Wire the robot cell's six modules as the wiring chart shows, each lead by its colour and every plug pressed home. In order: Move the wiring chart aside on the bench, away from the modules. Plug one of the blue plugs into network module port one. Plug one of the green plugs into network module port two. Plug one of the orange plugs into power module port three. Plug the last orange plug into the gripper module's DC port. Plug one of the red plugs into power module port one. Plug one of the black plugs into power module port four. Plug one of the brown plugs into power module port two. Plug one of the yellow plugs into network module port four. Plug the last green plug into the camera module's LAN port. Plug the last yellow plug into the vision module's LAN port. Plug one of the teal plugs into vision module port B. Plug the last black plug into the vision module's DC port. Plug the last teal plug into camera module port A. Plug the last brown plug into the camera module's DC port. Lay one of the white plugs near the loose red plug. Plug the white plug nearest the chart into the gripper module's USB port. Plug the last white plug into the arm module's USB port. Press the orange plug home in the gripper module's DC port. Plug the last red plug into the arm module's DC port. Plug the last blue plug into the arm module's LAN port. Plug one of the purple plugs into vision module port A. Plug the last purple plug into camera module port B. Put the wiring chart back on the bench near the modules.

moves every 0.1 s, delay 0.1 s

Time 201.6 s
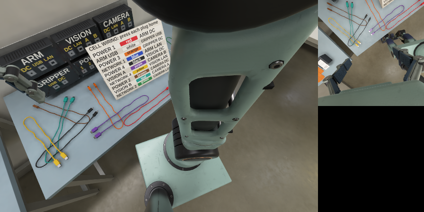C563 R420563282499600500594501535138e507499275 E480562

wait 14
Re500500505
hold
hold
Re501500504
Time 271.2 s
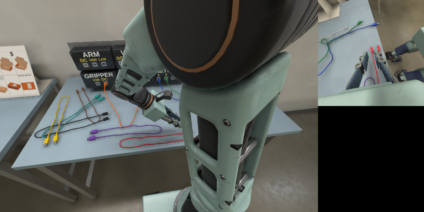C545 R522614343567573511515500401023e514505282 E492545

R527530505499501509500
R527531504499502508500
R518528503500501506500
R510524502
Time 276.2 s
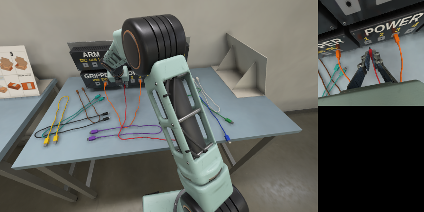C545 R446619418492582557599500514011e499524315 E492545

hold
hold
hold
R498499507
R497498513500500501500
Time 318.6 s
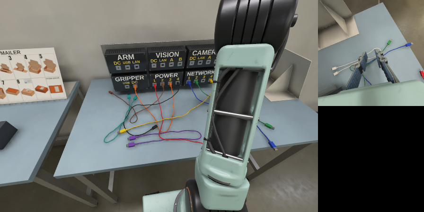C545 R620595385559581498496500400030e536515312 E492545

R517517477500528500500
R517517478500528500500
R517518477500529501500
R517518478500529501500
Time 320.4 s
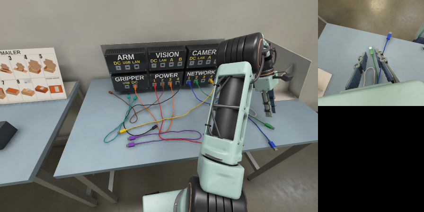C545 R637619363537582456424499436030e552537334 E492545

R509530490501497500500
R504524496500498500500
R501520499
R500515500
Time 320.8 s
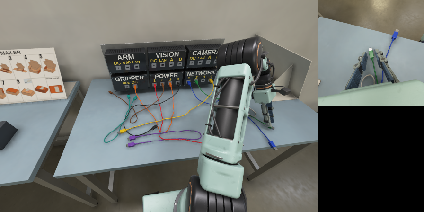C545 R641632359538582457426499433030e554540336 E492545

R500508500
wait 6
R499503500
R499502500500500501490
R499502500500500501490
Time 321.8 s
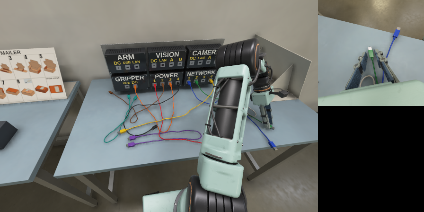C545 R641634359539582458426500433030e554541337 E492545

R500502500500500501470
hold
hold
R499501499
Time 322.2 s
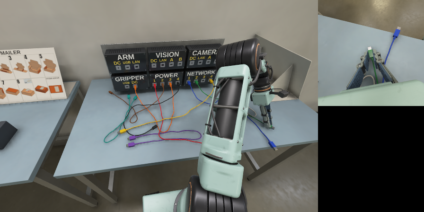C545 R641634359539582458426500433015e554541337 E492545

hold
hold
R498486501
R495470504500499500500
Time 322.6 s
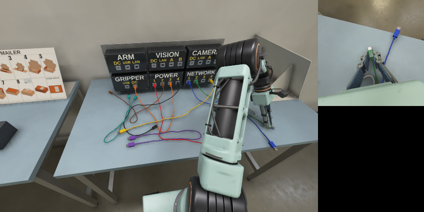C545 R641633359538582458426500433015e554541336 E492545

R489456510500493500500
R482452515499485500500e481469479
R476456519500479500500
R473462522500474500500
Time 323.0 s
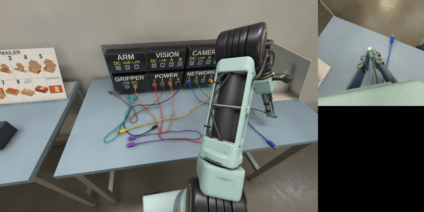C545 R635615364545582465438500422015e548531330 E492545

R472466523500472501500
R472469523500472501500
R472474522500472501500
R471480522500472501500
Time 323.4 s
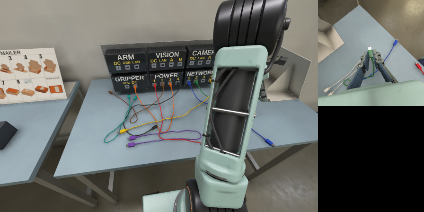C545 R622600374555582487476500403015e538517316 E492545

R471485523500472501500
R471489523500472501500
R472492523500472501500
R471492522500472501500
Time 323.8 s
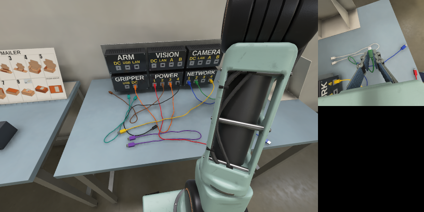C545 R609594384555583511520500402015e534510302 E492545

R471491522500472501500
R470491522500472501500
R470491523500471501500
R471492522500472501500
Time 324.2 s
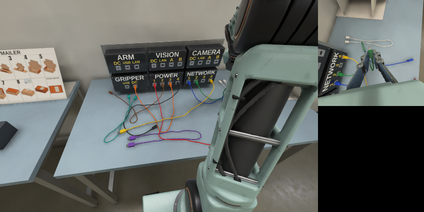C545 R596590394545583533559499419015e535506293 E492545

R471492522500472501500
R470491522500471501500
R470491522500471501500
R470491522500472501500
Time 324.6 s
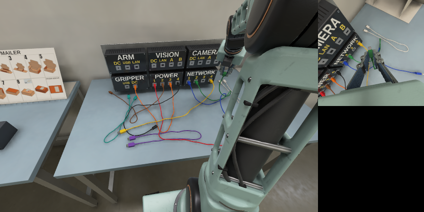C545 R582586403527583548588499452015e536505289 E492545

R470492522500471501500
R471492522500471501500
R471492522500471501500
R472495521500474501500
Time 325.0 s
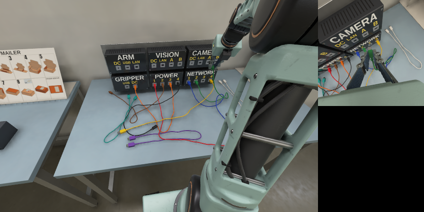C545 R569582413504584555600500493015e539506292 E492545

R481506518500482500500
R491516514501492500500
R497512507
R499504501
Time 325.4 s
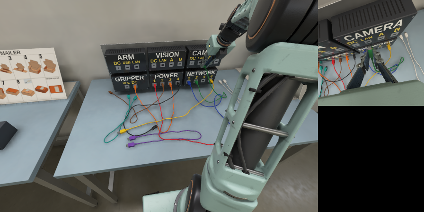C545 R562585419492584554599500515015e543509299 E492545

R500499499500500500500
hold
hold
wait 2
R500500507501500500500
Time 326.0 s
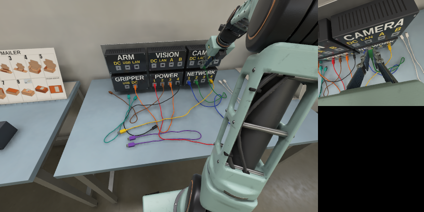C545 R562585420492583554599500515015e543509299 E492545

R499500512503500500500
R498501512
R499500509
R499500509
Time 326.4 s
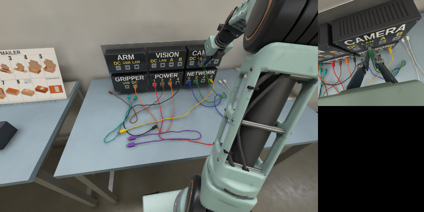C545 R561585424491582556599500515015e544510302 E492545

R499500508
R499499506
hold
hold
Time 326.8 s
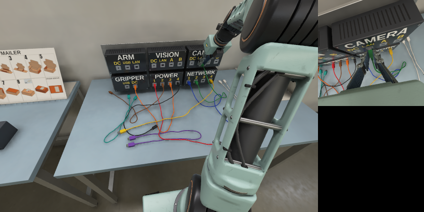C545 R561586426491583556599500515015e544511304 E492545

hold
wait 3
R500499504
R500499507
hold
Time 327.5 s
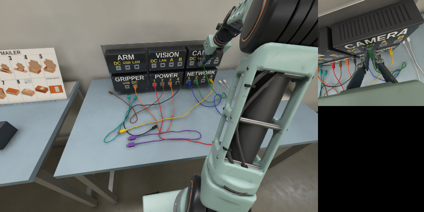C545 R561586427491582556599500515015e544512305 E492545

hold
hold
hold
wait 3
R499500511
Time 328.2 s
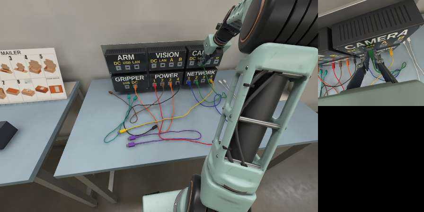C545 R561586427491583555599500515015e544512306 E492545

R498500516
R498500515
R499500511
R499500507
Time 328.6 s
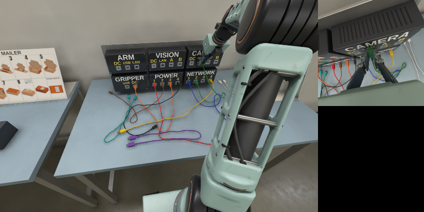C545 R561585429491583554599500515015e545513308 E492545

R500500504
R500500503
hold
hold
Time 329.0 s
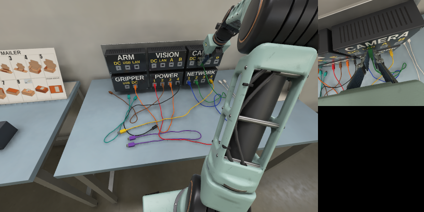C545 R561586428491583556599500515015e544513306 E492545

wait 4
R500499502502500500510
R500498501502500500512
R501493497
R500488489500499500500
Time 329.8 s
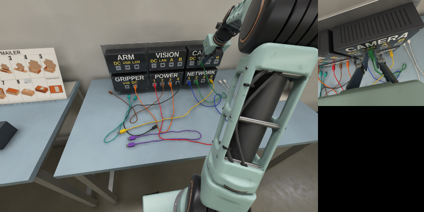C545 R561585428491582557599500515027e544512305 E492545

R492481477500495500500
R481481467500488500500
R467494463500480500500
R455510465499474500500
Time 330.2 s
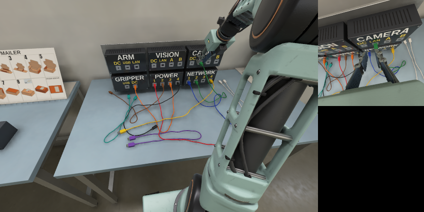C545 R555578417484581556596499528027e543508297 E492545

R450518466499471501500
R449519465499470501500
R450518465500470501500
R449519465500470501500
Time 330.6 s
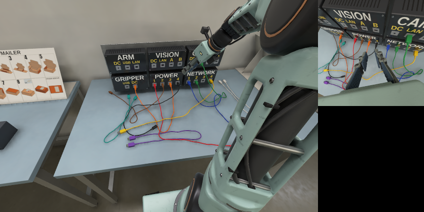C545 R534585401463582544576499565027e541505289 E492545

R450519465499471500500
R451518466499471500500
R451518466499471501500
R452518465499471501500
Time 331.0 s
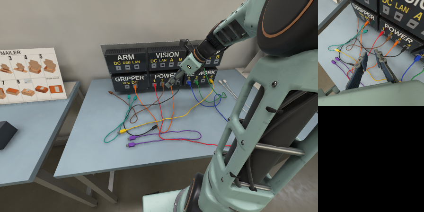C545 R512594386448582524541499591027e540505288 E492545

R452518465499471500500
R450518465499470500500
R451518465500471500500
R452518465500471501500
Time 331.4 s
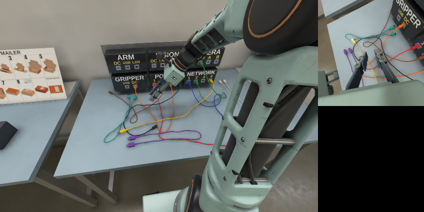C545 R491602370443582498497500600027e538506292 E492545

R453517465499472501500
R456517468499474500500
R466513475500479500500
R476508483500485501500
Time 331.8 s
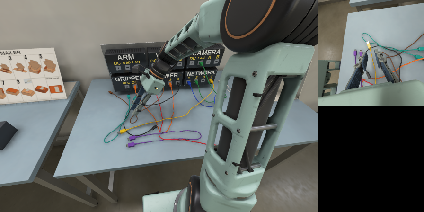C545 R471609355449582475457501590027e536509300 E492545

R488504492500493501500
hold
hold
hold
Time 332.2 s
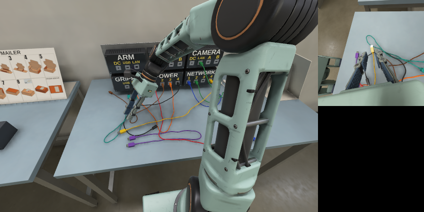C545 R467611352451582470449500586027e534510304 E492545

R500500500
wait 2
R493513496
R485527492500502500503
R480536490
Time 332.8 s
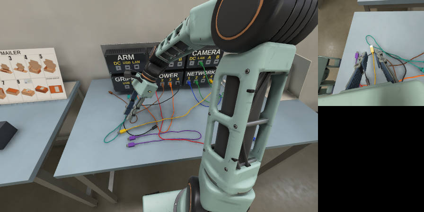C545 R466613351450582471449500586027e534511305 E492545

R481536489501502499500
R487531492
R494524496
R498519499500501500500
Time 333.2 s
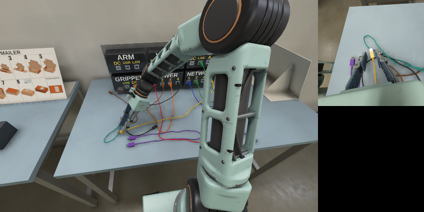C545 R458628347450582472451500587030e532515312 E492545

R500515500
R500509500
R501504500
hold
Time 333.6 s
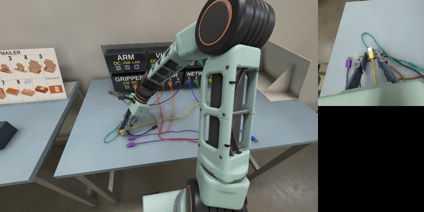C545 R457634347450582472452500588030e532517316 E492545

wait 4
R501504500500500500490
R501504500500500500490
R501504500500500499490
R500504500500500499490
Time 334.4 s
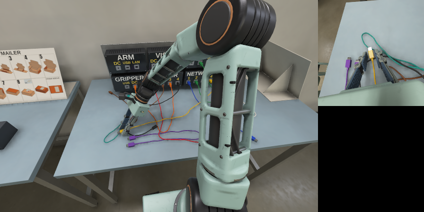C545 R457634347449581472452499588023e532517316 E492545

R500503500500500499490
R501503499500500499492
R501503499500500499492
R501503499500500500492
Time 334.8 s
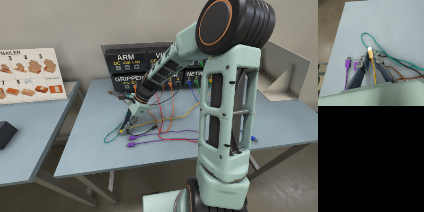C545 R457634347449582473452499588015e532517316 E492545

hold
hold
R502488500
R506473502499501499500
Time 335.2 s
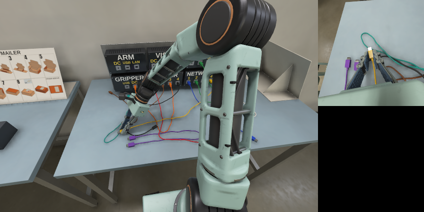C545 R457634347449582473452499588015e532517316 E492545

R512460506500508499500
R519459511500516500500
R524466513500522500500
R526475515499526500500
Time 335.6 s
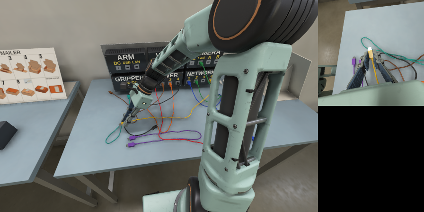C545 R463619350447582480464499593015e534509302 E492545

R526479520499529500500
R525480525500529499500
R524480530500528499500
R525479535500529499500
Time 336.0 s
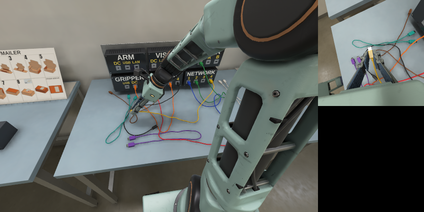C545 R474609358443582503505500600015e533504285 E492545

R524480536499528499500
R524480537500528499500
R524480537500528499500
R525479537500529499500
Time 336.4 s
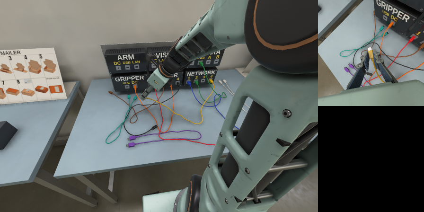C545 R485600374450583526547501588015e532503279 E492545

R525480537500529499500
R525480537500529499500
R524480537500529499500
R524480536500529499500
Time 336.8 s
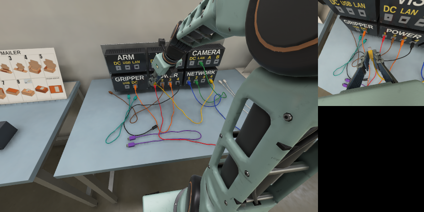C545 R495590391467584544580500560015e532503279 E492545

R524480536500529500500
R523484535500527500500
R515499527501518499500
R505513517501508499500
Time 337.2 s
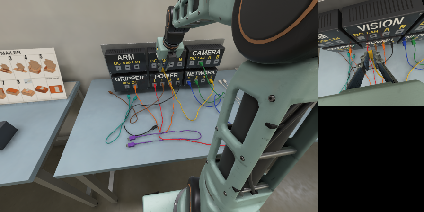C545 R506582407488584553598501522015e532504286 E492545

R501512508
hold
hold
hold
